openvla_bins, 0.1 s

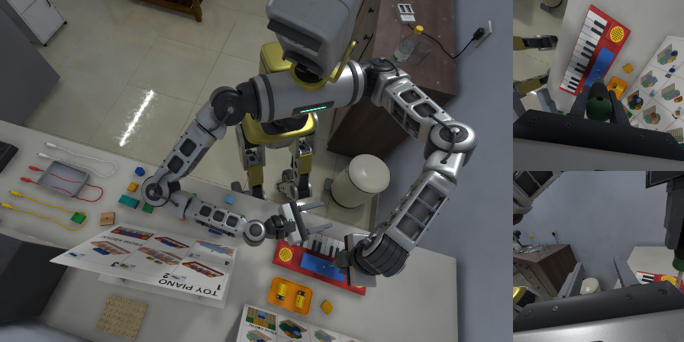R 194 128 744, 96 -20 21, 27 89 -37, 54. L 230 242 677, -6 40 92, -7 91 -40, 33. Base. Camera 937, 6 -40 -92

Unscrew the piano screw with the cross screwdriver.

128 128 128 128 128 128 124 128 127 125 126 142 161 52 128 128 128
